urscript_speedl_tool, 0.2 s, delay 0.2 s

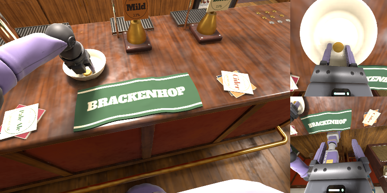R 70 72 346, 0 100 0, 98 0 21, 68. L -212 385 390, -3 94 34, 98 -4 21, 36. Camera 408, 0 82 58, 100 0 0

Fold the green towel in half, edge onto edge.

speedl(in_tool([-0.027, 0.033, 0.139, 0.00, -0.01, 0.00]), a=5) # right
rq_move(120) # right
speedl(in_tool([0.042, 0.002, -0.159, 0.00, 0.00, 0.00]), a=5) # left
rq_move(122) # left
